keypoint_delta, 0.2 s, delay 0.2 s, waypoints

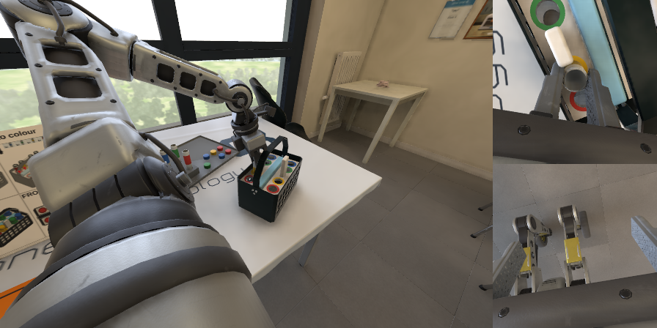R 369 143 -91, 0 100 0, 53 0 -85, 110. L 32 294 410, 26 96 9, 37 -1 -93, 23. Base. Head 58 36. Camera 1191, 0 59 81, 100 0 0

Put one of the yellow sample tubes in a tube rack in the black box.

L499503499492501524508500482 B499500500 E500500
